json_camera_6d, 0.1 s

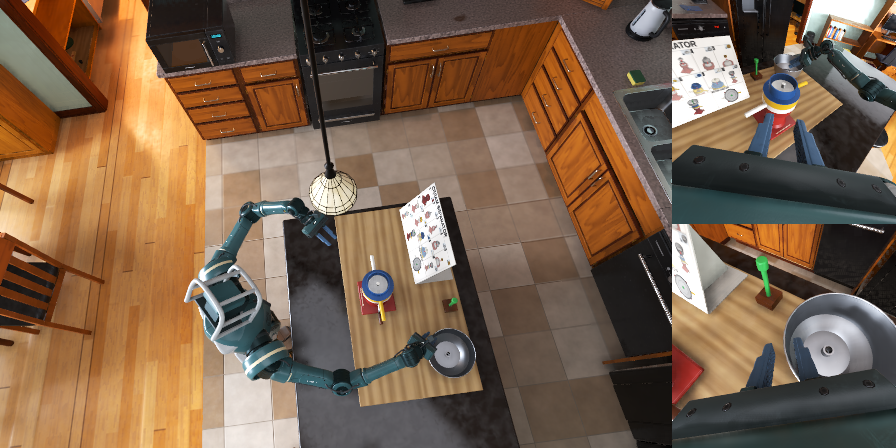R 418 499 1727, 59 -16 79, 73 53 -44, 27. L -22 69 1686, 71 68 20, -63 73 -27, 29. Base. Camera 2900, -7 -40 -91
{"right": {"position": [0.418, 0.499, 1.727], "rotation": [0.350, -0.835, -0.423, 0.729, 0.527, -0.437], "gripper": 0.027}, "left": {"position": [-0.022, 0.069, 1.686], "rotation": [0.327, -0.070, -0.942, -0.625, 0.732, -0.271], "gripper": 0.029}, "base": [0.000, 0.000, 0.000]}

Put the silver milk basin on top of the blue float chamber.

{"right": {"position": [0.423, 0.501, 1.739], "rotation": [0.351, -0.835, -0.423, 0.729, 0.527, -0.437], "gripper": 0.027}, "left": {"position": [-0.022, 0.069, 1.686], "rotation": [0.327, -0.070, -0.942, -0.625, 0.732, -0.271], "gripper": 0.029}, "base": [0.000, 0.000, 0.000]}
